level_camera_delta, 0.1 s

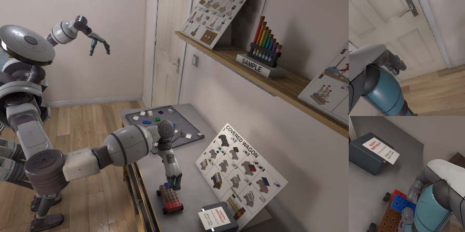R 73 755 624, 2 100 -4, 32 -5 -95, 6, tips 24 39 134, 26 76 135, 9 55 83. L -548 537 1705, 0 100 0, -78 0 -62, 119, tips 21 14 152, 30 -130 154, 6 -130 154. Camera 866, 6 53 84, 99 -11 0

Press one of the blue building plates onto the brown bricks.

R501517478499501500494t501503499i500497499m500500500 L500500500500500500500
